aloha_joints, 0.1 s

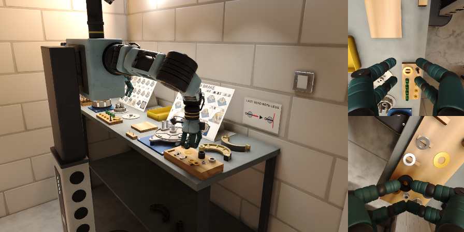R joints 73 91 -105 134 67 -68 15, 298 -326 90, 0 -1 -100, 84 54 -1, 13, tips 19 -15 109, 19 14 107, -19 6 108, -19 -5 108. L joints 82 99 -89 140 -95 85 -137, 303 334 200, -1 0 -100, -100 -2 1, 32, tips 19 24 131, 19 -24 131, -19 -24 131, -19 23 131. Torso joints 813. Base. Camera -319 -1090 527, 55 79 -29, 82 -57 0
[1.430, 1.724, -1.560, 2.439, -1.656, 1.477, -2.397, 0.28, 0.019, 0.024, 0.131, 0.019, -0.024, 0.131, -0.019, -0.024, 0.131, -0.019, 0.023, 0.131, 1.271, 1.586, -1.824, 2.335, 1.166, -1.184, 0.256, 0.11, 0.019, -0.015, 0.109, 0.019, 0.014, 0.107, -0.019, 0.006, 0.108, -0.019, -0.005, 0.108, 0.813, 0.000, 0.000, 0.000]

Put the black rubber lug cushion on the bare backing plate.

[1.429, 1.724, -1.560, 2.438, -1.656, 1.476, -2.398, 0.28, 0.018, 0.024, 0.131, 0.019, -0.024, 0.131, -0.019, -0.024, 0.131, -0.019, 0.024, 0.131, 1.250, 1.380, -1.813, 2.403, 1.097, -1.253, 0.612, 0.00, 0.019, -0.009, 0.105, 0.019, 0.009, 0.105, -0.019, -0.001, 0.104, -0.019, 0.001, 0.104, 0.813, 0.000, 0.000, 0.000]
